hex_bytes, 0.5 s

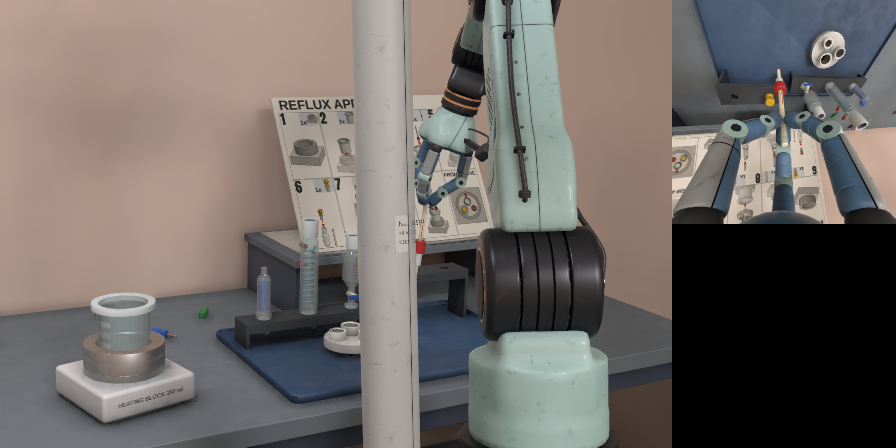R 155 281 1536, -27 95 14, -96 -27 -6, 3, tips 0 -11 147, 8 4 146, -8 4 146. Base. Camera 1403, 1 21 98, 100 -3 0

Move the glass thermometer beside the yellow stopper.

69C75065C877735AF8FFF800800800800800800800800800800800800
